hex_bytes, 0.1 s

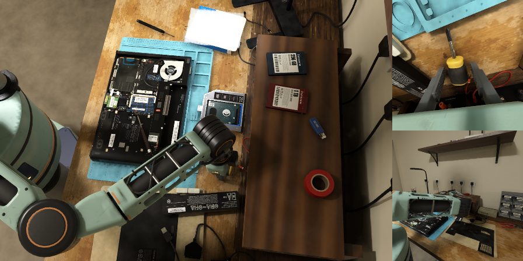R 44 954 283, 13 99 -4, 26 0 97, 47. Camera 962, -3 92 39, 100 4 0

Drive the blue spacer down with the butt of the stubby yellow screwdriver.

7FE80A7F9800800800BF2
